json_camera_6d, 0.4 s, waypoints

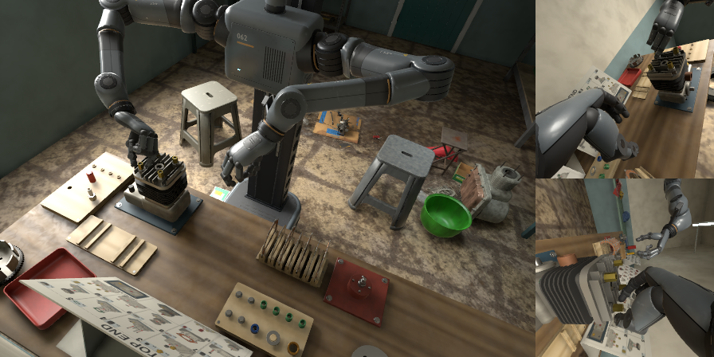R -352 -45 875, -10 99 2, 96 10 -27, 10, tips 17 28 124, 25 65 125, 6 44 74, -13 40 66. L -66 -9 817, -9 68 72, 86 -31 40, 47, tips 17 -15 124, 26 -78 125, 6 -78 125, -13 -40 66. Base. Camera 832, 9 -69 -72
{"right": {"position": [-0.352, -0.045, 0.875], "rotation": [0.267, 0.006, 0.964, 0.958, 0.103, -0.267], "gripper": 0.010, "thumb": [0.017, 0.028, 0.124], "index": [0.025, 0.065, 0.125], "middle": [0.006, 0.044, 0.074], "ring": [-0.013, 0.040, 0.066]}, "left": {"position": [-0.066, -0.009, 0.817], "rotation": [-0.499, -0.660, 0.561, 0.862, -0.310, 0.402], "gripper": 0.047, "thumb": [0.017, -0.015, 0.124], "index": [0.026, -0.078, 0.125], "middle": [0.006, -0.078, 0.125], "ring": [-0.013, -0.040, 0.066]}, "base": [0.000, 0.000, 0.000]}

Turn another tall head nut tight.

{"right": {"position": [-0.351, -0.060, 0.860], "rotation": [0.267, 0.007, 0.964, 0.958, 0.103, -0.266], "gripper": 0.010, "thumb": [0.016, 0.028, 0.124], "index": [0.025, 0.064, 0.125], "middle": [0.006, 0.044, 0.074], "ring": [-0.013, 0.040, 0.066]}, "left": {"position": [-0.066, -0.009, 0.816], "rotation": [-0.499, -0.660, 0.561, 0.862, -0.310, 0.401], "gripper": 0.047, "thumb": [0.016, -0.015, 0.124], "index": [0.026, -0.079, 0.125], "middle": [0.006, -0.079, 0.125], "ring": [-0.013, -0.040, 0.066]}, "base": [0.000, 0.000, 0.000]}
